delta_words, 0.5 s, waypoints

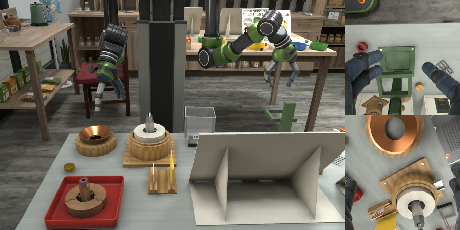R -223 420 989, 1 100 0, 40 0 92, 126, tips 0 -75 145, 12 75 146, -12 75 146. L 427 374 1101, 0 100 0, 100 0 -7, 55, tips 0 37 145, 12 -35 146, -12 -36 146. Base. Camera 1356, 1 43 90, 100 -1 0

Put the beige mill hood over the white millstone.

R left 64 down 56 away 12 cw 8t500493496i500508496m500507496 L right 1 open 1t500499500i500500500m500500500 B500500500
